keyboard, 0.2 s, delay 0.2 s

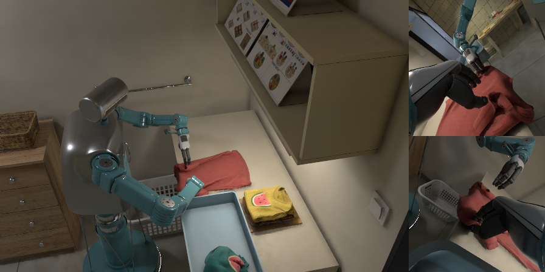R -110 1365 1335, -1 99 10, -12 -11 99, 1, tips 16 42 122, 21 58 124, 4 59 123. L -141 1295 1518, 7 96 -27, -25 28 93, 37, tips 15 -21 124, 21 -73 125, 4 -73 125. Base. Camera 1378, -2 60 80, 100 3 0

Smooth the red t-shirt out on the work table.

R> a1 r14 w4 i1 x1 thumb 0 1 0 L> d6 r7 w16 i1 j1
